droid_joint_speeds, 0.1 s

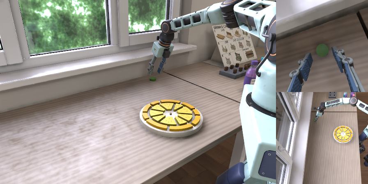R joints -102 -84 -118 51 -70 50 9, 491 -624 65, 31 -25 -92, -64 -77 0, 56. Torso joints 353. Base. Camera 192 501 466, 31 -85 -42, -94 -34 0

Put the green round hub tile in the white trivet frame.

[-0.10, -0.11, -0.06, -0.21, 0.09, -0.04, -0.13, 0.60, 0.010, 0.000, 0.000, 0.00]
